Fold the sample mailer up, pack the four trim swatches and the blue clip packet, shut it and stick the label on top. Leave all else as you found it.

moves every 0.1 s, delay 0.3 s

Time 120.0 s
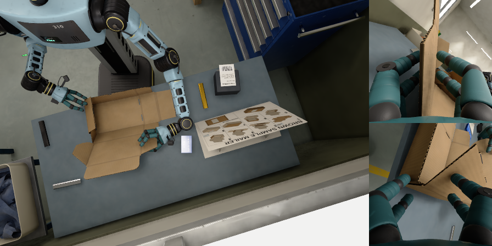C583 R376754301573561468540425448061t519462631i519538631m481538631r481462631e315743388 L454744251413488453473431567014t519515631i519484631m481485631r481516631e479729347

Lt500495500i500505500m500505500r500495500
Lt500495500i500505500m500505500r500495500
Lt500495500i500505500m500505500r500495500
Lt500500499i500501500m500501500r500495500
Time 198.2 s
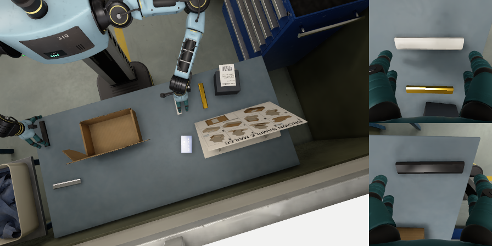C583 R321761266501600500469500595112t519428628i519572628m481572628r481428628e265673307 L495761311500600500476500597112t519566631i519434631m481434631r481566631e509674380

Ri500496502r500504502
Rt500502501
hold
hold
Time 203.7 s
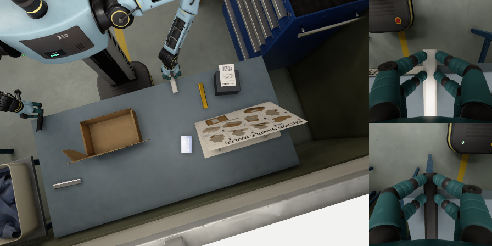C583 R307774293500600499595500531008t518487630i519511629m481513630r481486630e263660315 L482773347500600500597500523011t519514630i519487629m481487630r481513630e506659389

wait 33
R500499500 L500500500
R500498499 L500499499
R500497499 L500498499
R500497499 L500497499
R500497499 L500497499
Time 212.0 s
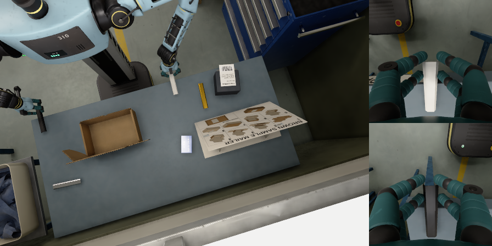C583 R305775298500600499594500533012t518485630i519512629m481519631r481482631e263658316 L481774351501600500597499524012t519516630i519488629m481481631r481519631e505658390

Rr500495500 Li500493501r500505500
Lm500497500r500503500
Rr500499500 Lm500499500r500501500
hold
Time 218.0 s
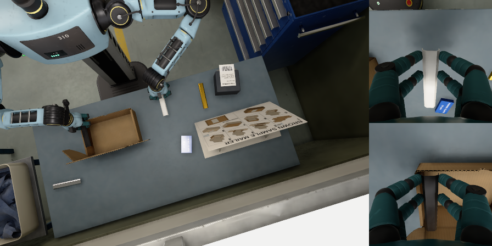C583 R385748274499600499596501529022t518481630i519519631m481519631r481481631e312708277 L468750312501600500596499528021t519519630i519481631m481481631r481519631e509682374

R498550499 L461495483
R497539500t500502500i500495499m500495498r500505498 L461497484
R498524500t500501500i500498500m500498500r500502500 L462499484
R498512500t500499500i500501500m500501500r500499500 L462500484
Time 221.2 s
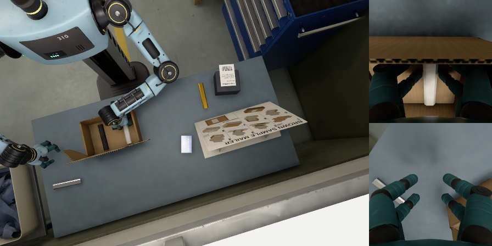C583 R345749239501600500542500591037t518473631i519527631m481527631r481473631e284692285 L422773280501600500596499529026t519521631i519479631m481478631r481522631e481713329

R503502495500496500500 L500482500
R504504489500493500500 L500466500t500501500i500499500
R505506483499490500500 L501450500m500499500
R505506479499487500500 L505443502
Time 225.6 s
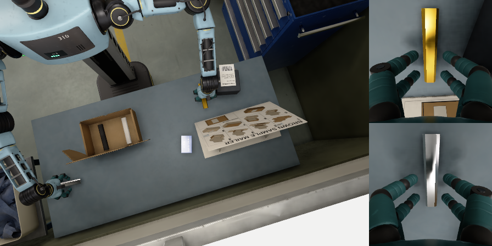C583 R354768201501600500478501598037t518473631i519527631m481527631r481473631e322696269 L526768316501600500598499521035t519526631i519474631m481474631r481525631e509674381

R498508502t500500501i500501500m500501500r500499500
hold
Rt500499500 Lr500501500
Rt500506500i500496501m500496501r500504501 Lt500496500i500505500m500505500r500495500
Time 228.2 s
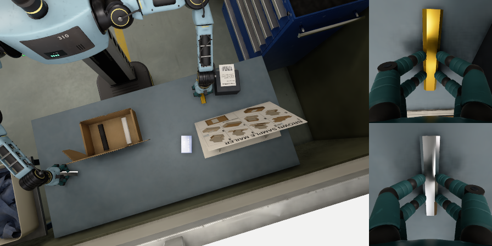C583 R347773217500600498506502600015t518485630i519516630m481515630r481485630e302701277 L522773326501600499597499524013t518516630i519486630m481486630r481514630e508670384

R479503543502522500500 L486503523500498501500
R479503543502522500500 L487503524500498500500
R479503544501522499500 L487503525501498500500
R480503544501522499500 L487503526501498500500
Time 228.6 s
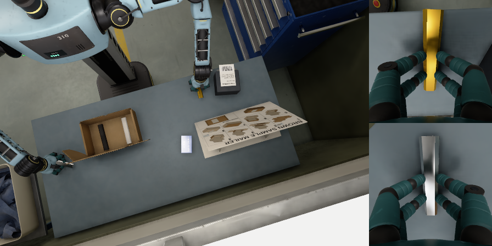C583 R340773230501600498530501595015t518485630i519516630m481515630r481485630e289699285 L518773333501600499597499526013t518516630i519486630m481486630r481514630e507665387

R481504544501522500500 L488503524501498501500
R481504543502522500500 L490503519501498501500
R481504543502522500500r500502500 L493503513
R480504544501522500500 L495503508
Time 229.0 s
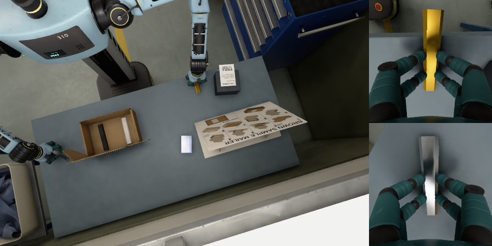C583 R334773244501600498553501585015t518485630i519516630m481515630r481486630e279695293 L514773340502600499596499528013t518516630i519486630m481486630r481514630e506660390

R479503544501522500500
R479502545501522499500
R480502544501522499500
R481502544501522499500
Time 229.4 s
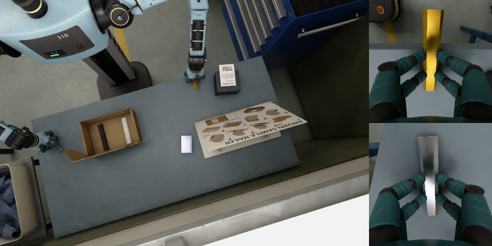C583 R327773257500600498572501569015t518485630i519516630m481516630r481486630e271687300 L513773343501600500596499529013t518516630i519486630m481486630r481514630e505658391

R481503544501522500500
R481503544502522500500
R482502539501520500500
R484502532501517500500
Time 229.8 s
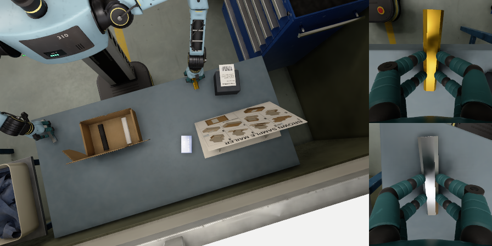C583 R321773271501600498587501550015t518485630i519516630m481516630r481486630e266677306 L513773343501600500596499529013t518516630i519486630m481486630r481514630e505658391

R489502523501512500500
hold
hold
R499503503
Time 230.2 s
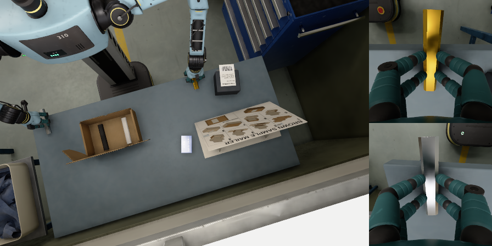C583 R316773282500600498595500531014t518485630i519516630m481516630r481486630e264669310 L513773343501600500596499529013t518516630i519486630m481486630r481514630e505658391

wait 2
R498502504 L498503503
R498502505 L498503504
R498502505 L498503505
Ri500498499 Lm500501500r500498499
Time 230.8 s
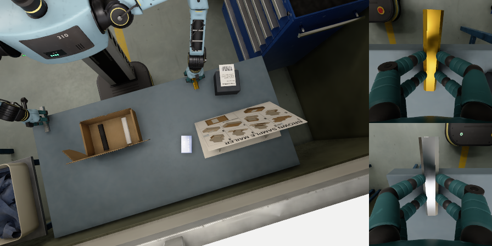C583 R315773283500600499596500529014t518485630i519516630m481516630r481486630e264668310 L513773343501600500596499529013t518516630i519486630m481486630r481514630e505658391

R499501503t500501500i500499500m500499500r500501500 L499501503t500499500i500501500r500499500
R500500502t500499500i500501500m500501500r500499500 L499500502t500501500i500499500m500499500r500501500
R500500502t500496500i500503500m500504500r500496500 Lt500504500i500497500m500497500r500503500
Rt500494500i500505500m500506500r500494500 Lt500506500i500494500m500495500r500506500
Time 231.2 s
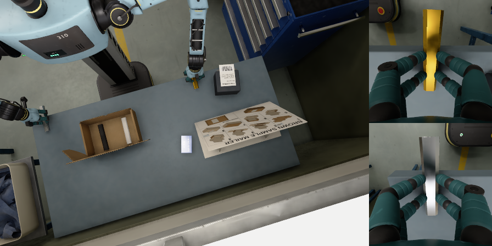C583 R315773284500600499596500529014t518486630i519516630m481516630r481486630e264667310 L512773344501600500596499529013t518516630i519486630m481486630r481514630e505658391

Rt500490501i500509501m500510501r500489501 Lt500508501i500489501m500490501r500510501
Rt500493501m500507501r500491501 Lt500505501i500490501m500489501
Ri500505501m500504501r500494501 Lt500503501i500494501m500493501
Ri500502500
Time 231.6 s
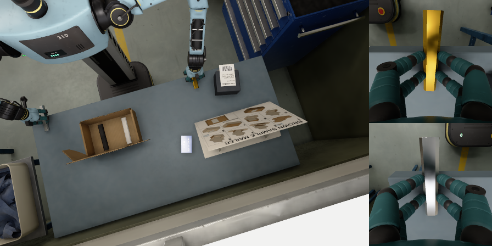C583 R315773284500600499596500529022t518481630i519519630m481520630r481482630e264667310 L512773344501600500596499529021t518520630i519483630m481483630r481518630e505658391

Lt500501500
hold
L500500501
hold
hold
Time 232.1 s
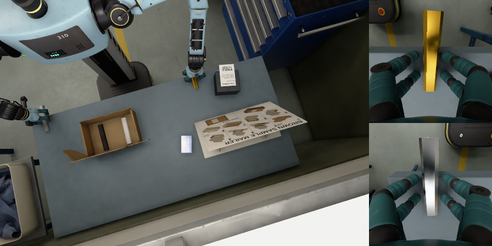C583 R315773284500600499596500529033t518476631i519525631m481525631r481475631e264667310 L512773344501600500596499529033t518525631i519475631m481475631r481525631e505658391

R495500513500499500500 L497501514500501500500
R492500524500498500500 L494501526500502500500
R490500531e498484510 L492500534
R491500529500498499500 L492500532499502500500
R494504519 L494502521
R497507510500499500500 L497506511500501500500
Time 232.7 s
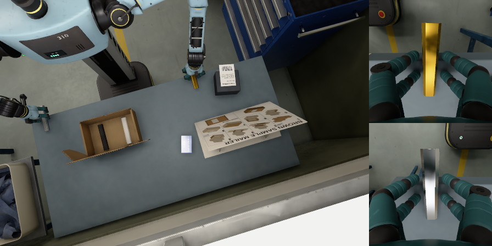C583 R313773290500600499595500530033t518476631i519525631m481525631r481475631e264664312 L511773350501600500596499528033t518525631i519475631m481475631r481525631e504655392

R499507503
hold
hold
Rt500505500i500495500m500495500r500505500 L500500501t500496500i500505500m500504500r500496500
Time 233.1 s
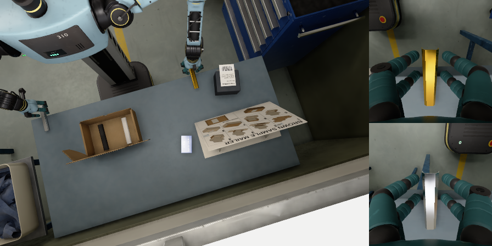C583 R312775295500600499595500532033t518476631i519525631m481525631r481475631e263663313 L509774356501600499596499527033t518525631i519475631m481475631r481525631e503653393

hold
Rt500505500r500505500 Lt500496500i500505500m500504500r500496500
Rt500505500i500495500m500495500r500505500 Lt500496500i500505500m500504500r500496500
Rt500505500i500495500m500495500r500505500 Lt500496500i500505500m500504500r500496500
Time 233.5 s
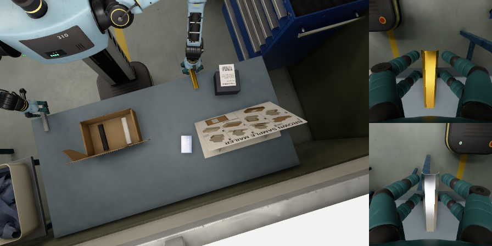C583 R312775295500600499595500532027t518479631i519522631m481522631r481478631e263663313 L510775356501600500596499527028t518522631i519478631m481477631r481523631e503653393

Rt501500500i500501500m500498500r500501500 Lt500496500i500502500m500504500r500496500
Rt500503498i500495498m500495498r500505498 Lt500499500m500500501r500500501
Rt500504498i500492497m500493497r500507497 Lt500497499i500507498m500505499r500495499
Rm500494498 Lt500496499i500509497m500507498r500494498
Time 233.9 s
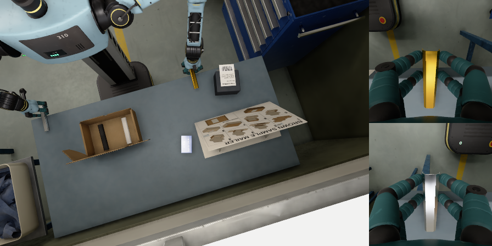C583 R312775295500600499595500532023t518482632i519520632m481520631r481481632e263663313 L510775356501600500596499527023t518520631i519481632m481480631r481519631e503653393

Ri500493498
Lm500506498
Li500507498
Lt500496498
hold
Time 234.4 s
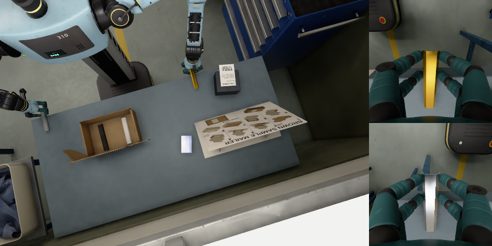C583 R312775295500600499595500532022t518482631i519520631m481519631r481481631e263663313 L510775356501600500596499527021t518519631i519482631m481481631r481519631e503653393

hold
R500497501 L499497500
R500494501 L499494500
R500490500 L499491499
R501488497 L498489497
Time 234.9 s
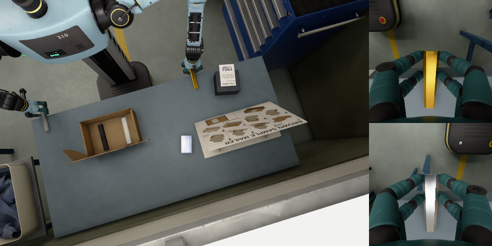C583 R312775295500600499595500532022t518482631i519520631m481519631r481481631e263663313 L510775356501600500596499527021t518519631i519482631m481481631r481519631e503653393

R506487488 L493489487
R512489478 L487489477
R519491469 L479491464
R522494464 L473492457
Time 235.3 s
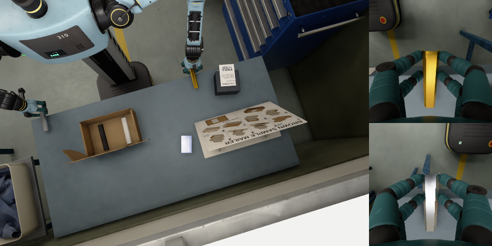C583 R312772294500600499595500532022t518482631i519520631m481519631r481481631e263661314 L509772355501600500596499527021t518519630i519482631m481481631r481519631e502651394

R521496467 L472494459
R516497474 L476495467
R510498485 L483497481
hold
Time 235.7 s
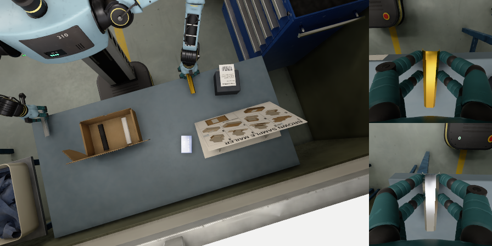C583 R318769284500600499595500532022t518482631i519520631m481519631r481481631e264668310 L502769343501600500596499527021t518519630i519482631m481481631r481519631e505656392

hold
hold
hold
L491494493
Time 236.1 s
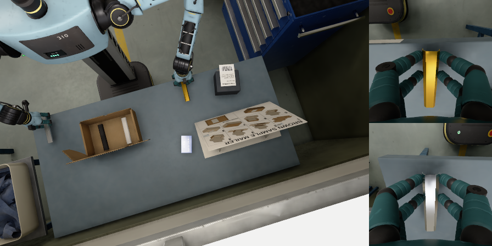C583 R322769279500600499595500532022t518482631i519520631m481519631r481481631e265672309 L497768337501600500596499527021t518519630i519482631m481481631r481519631e506659390

L482488486
L469480476500499500500
L461474470
L455471466
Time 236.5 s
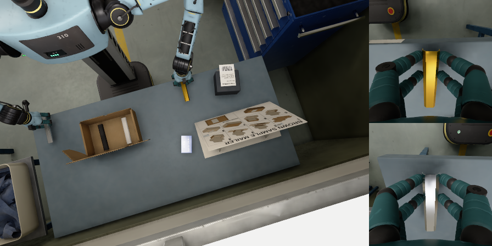C583 R322769279500600499595500532022t518482631i519520631m481519631r481481631e265672309 L496767336501600500596499527021t518519630i519482631m481481631r481519631e506659390

L454470465499499500500
L453470465
L453471466
L450474466500499501500
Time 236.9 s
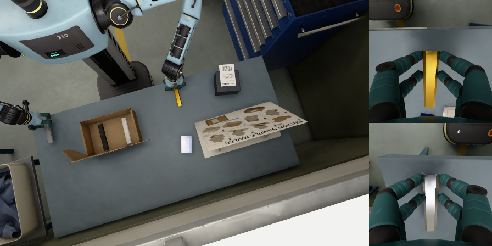C583 R322769279500600499595500532022t518482631i519520631m481519631r481481631e265672309 L484759326501600500596499528021t518519630i519482631m481481631r481519631e508666386

L447478466
L444484469
L443490471e486551439
L441495474e479546437
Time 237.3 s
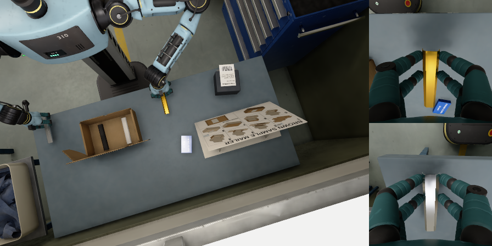C583 R322769279500600499595500532022t518482631i519520631m481519631r481481631e265672309 L468750314501600500596499529021t518519630i519482631m481481631r481519631e509681374

L440497474
L439498475
Rm500493498r500506499 L439498475
L440499473e460515440
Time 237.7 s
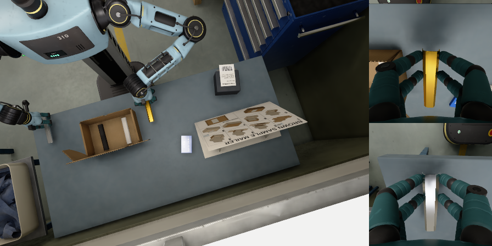C583 R321769279500600499595500532022t518482631i519520631m481519631r481481631e264672309 L449747304501600500596499529021t518519630i519482631m481481631r481519631e504698353

L442500470499500500500e458507442
L447502463
R501499501 L453507459
R505494499 L464519462
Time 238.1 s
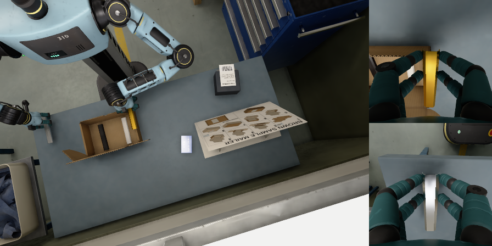C583 R321769279500600499595500532022t518482631i519520631m481519631r481481631e264672309 L429746294501600501596499529021t518519630i519482631m481481631r481519631e490705332

R510488497 L474534470
R517480494 L486550482
R522474493500501500500 L495558492
R525470492 L500554498
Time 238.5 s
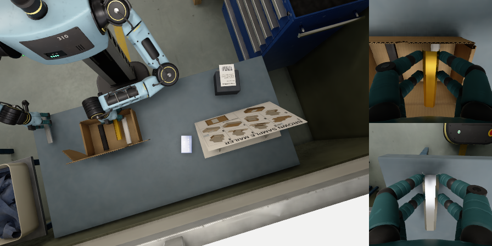C583 R322768279500600499595500532022t518482631i519520631m481519631r481481631e265672308 L414750281502600501596498529021t518519630i519482631m481481631r481519631e477707320

R526469492 L502542500t500498500i500505498m500505498r500495498
R527470493500501500500 L502526500t500499500i500502500m500502500r500498500
R530472494 Lt500501500i500499500m500499500r500501500
R534475496500501500500 Lt500502500i500497500m500497500r500503500
